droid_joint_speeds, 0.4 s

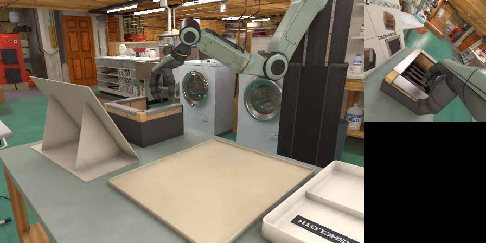R joints 47 23 95 -32 -97 50, 410 -499 176, -1 0 -100, -30 -95 0, 52, tips 19 21 148, 30 92 150, 8 92 150, -13 49 77. Torso joints 785. Base. Camera 1277 37 370, -85 -45 -28, -46 89 -2

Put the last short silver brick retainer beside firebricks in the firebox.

[-0.01, -0.06, 0.52, -0.06, -0.39, -0.25, 0.55, 0.000, 0.000, 0.000, 0.000, 0.000, 0.000, 0.000, 0.000, 0.000, 0.000, 0.000, 0.000, 0.000, 0.000, 0.000, 0.000]
